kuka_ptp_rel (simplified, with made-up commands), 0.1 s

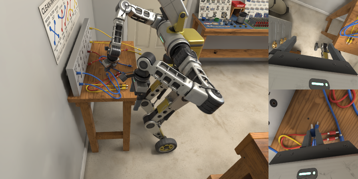R joints 114 0 -131 95 95 -69 139, 456 -66 857, 27 -36 -89, -79 -61 0, 16. L joints 116 91 -93 124 -83 100 -146, 337 380 1012, 20 0 -98, 0 -100 0, 110. Torso joints 355. Base. Camera 442 920 1590, -14 -71 -69, -99 15 4

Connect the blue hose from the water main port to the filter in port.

R: PTP_REL {A1 -0.94, A2 0.78, A3 0.83, A4 -1.47, A5 -2.80, A6 1.88, A7 -6.56}
R: GRIP(0.0)
L: PTP_REL {A1 0.03, A2 0.07, A3 0.03, A4 0.02, A5 0.02, A6 0.03, A7 -0.03}
